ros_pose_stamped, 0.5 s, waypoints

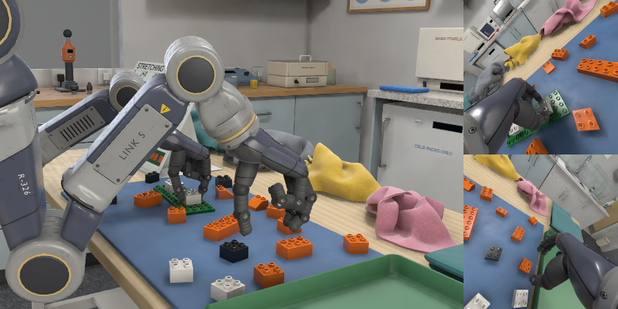R 431 -279 98, 0 0 -100, 99 -14 0, 52, tips 15 13 124, 24 80 125, 6 80 125, -10 40 66, -21 39 60. L 486 71 37, 3 -1 -100, -100 7 -3, 12, tips 15 -28 124, 16 -64 126, 6 -45 62, -10 -43 56, -22 -42 51. Base. Camera 44 -829 338, 50 84 -22, 86 -51 2
right_pose: {position: {x: 0.4309, y: -0.2793, z: 0.0980}, orientation: {x: 0.753, y: 0.657, z: 0.001, w: 0.002}}
right_gripper: {position: 0.0520}
right_thumb: {thumb_x: 0.0153, thumb_y: 0.0132, thumb_z: 0.1244}
right_index: {index_x: 0.0237, index_y: 0.0803, index_z: 0.1253}
right_middle: {middle_x: 0.0065, middle_y: 0.0801, middle_z: 0.1251}
right_ring: {ring_x: -0.0100, ring_y: 0.0402, ring_z: 0.0663}
right_little: {little_x: -0.0211, little_y: 0.0395, little_z: 0.0597}
left_pose: {position: {x: 0.4856, y: 0.0713, z: 0.0366}, orientation: {x: -0.681, y: 0.732, z: -0.012, w: 0.009}}
left_gripper: {position: 0.0116}
left_thumb: {thumb_x: 0.0155, thumb_y: -0.0280, thumb_z: 0.1244}
left_index: {index_x: 0.0155, index_y: -0.0641, index_z: 0.1256}
left_middle: {middle_x: 0.0064, middle_y: -0.0452, middle_z: 0.0625}
left_ring: {ring_x: -0.0098, ring_y: -0.0426, ring_z: 0.0555}
left_little: {little_x: -0.0224, little_y: -0.0421, little_z: 0.0508}
base: {forward: 0.0000, left: 0.0000, turn_left: 0.000}

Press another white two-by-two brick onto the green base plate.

right_pose: {position: {x: 0.4309, y: -0.2797, z: 0.0978}, orientation: {x: 0.753, y: 0.657, z: 0.001, w: 0.002}}
right_gripper: {position: 0.0523}
right_thumb: {thumb_x: 0.0154, thumb_y: 0.0134, thumb_z: 0.1245}
right_index: {index_x: 0.0237, index_y: 0.0798, index_z: 0.1255}
right_middle: {middle_x: 0.0064, middle_y: 0.0793, middle_z: 0.1252}
right_ring: {ring_x: -0.0101, ring_y: 0.0403, ring_z: 0.0664}
right_little: {little_x: -0.0213, little_y: 0.0395, little_z: 0.0595}
left_pose: {position: {x: 0.4853, y: 0.0709, z: 0.0325}, orientation: {x: -0.681, y: 0.732, z: -0.009, w: 0.006}}
left_gripper: {position: 0.0000}
left_thumb: {thumb_x: 0.0161, thumb_y: -0.0383, thumb_z: 0.1219}
left_index: {index_x: 0.0166, index_y: -0.0544, index_z: 0.1231}
left_middle: {middle_x: 0.0062, middle_y: -0.0451, middle_z: 0.0623}
left_ring: {ring_x: -0.0102, ring_y: -0.0420, ring_z: 0.0561}
left_little: {little_x: -0.0213, little_y: -0.0415, little_z: 0.0510}
base: {forward: 0.0008, left: -0.0002, turn_left: 0.000}
